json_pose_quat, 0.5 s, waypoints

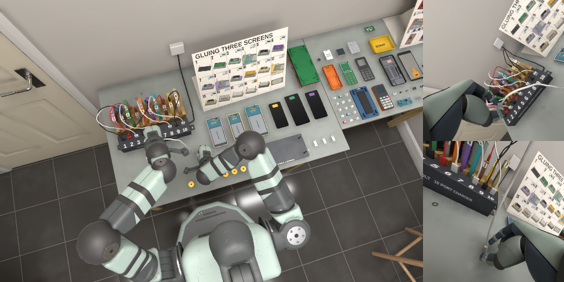R 448 -12 27, 10 23 -97, 93 -37 1, 12, tips 13 22 105, 13 56 106, 5 37 62, -8 34 55. L 482 128 300, 1 14 -99, -100 0 -1, 4, tips 11 -28 104, 13 -51 105, 6 -38 52, -8 -36 47. Base. Camera 183 36 1253, 25 -10 -96, -28 -96 2
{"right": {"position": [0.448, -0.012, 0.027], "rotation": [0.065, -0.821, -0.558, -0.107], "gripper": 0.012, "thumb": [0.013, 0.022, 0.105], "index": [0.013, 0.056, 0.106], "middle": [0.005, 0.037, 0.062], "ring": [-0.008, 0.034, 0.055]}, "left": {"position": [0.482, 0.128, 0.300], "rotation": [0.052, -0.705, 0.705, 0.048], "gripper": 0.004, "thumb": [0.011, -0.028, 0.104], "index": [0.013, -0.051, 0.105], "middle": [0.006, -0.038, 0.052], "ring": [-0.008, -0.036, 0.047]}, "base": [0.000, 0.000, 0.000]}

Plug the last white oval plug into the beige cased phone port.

{"right": {"position": [0.450, -0.010, 0.026], "rotation": [0.065, -0.820, -0.558, -0.108]}, "left": {"position": [0.482, 0.129, 0.300], "gripper": 0.000, "thumb": [0.012, -0.038, 0.101], "index": [0.014, -0.041, 0.102]}}
